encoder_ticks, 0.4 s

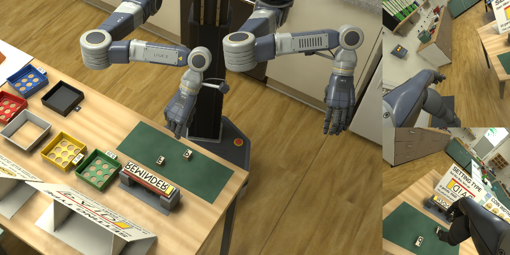R joints 12 96 -90 101 61 -103 110, 471 -25 209, 1 0 -100, 91 -42 0, 24, tips 15 20 124, 15 74 125, 7 44 74, -10 40 66, -22 40 59. L joints -14 105 75 107 -71 -102 -89, 422 398 300, 0 0 -100, -100 0 0, 96, tips 15 12 123, 21 -106 124, 4 -106 125, -13 -107 122, -28 -104 102. Torso joints 632. Base. Camera 1327 100 1408, -59 -7 -81, -13 99 1
2186,3138,1026,3192,2737,878,3295,24,15,20,124,15,74,125,7,44,74,-10,40,66,-22,40,59,1887,3240,2897,3265,1238,891,1033,96,15,12,123,21,-106,124,4,-106,125,-13,-107,122,-28,-104,102,632,0,0,2048

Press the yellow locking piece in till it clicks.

2167,3233,993,3266,2853,886,3401,24,15,20,124,15,74,125,7,44,74,-10,40,66,-22,39,59,1887,3241,2896,3264,1237,891,1034,96,15,12,123,21,-106,124,4,-106,125,-13,-107,122,-28,-104,102,630,0,0,2048
